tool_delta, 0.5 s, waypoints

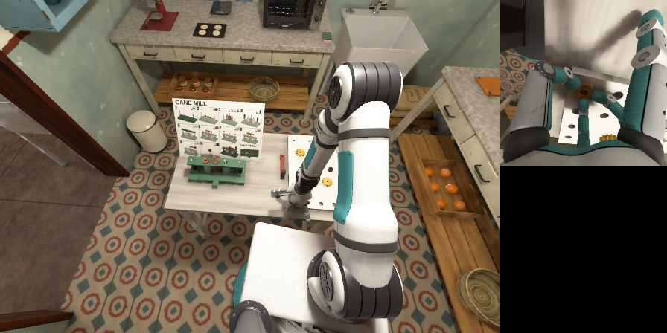R 205 926 342, 0 100 0, 70 0 72, 25, tips 0 -20 132, 103 -34 137, 12 17 132, -12 16 132, -102 -33 138. Base. Camera 926, 0 87 50, 100 0 0

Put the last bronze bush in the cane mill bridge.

R507493450500500500485t500505497i488504507m497496497r503497497l505502503 B501499500
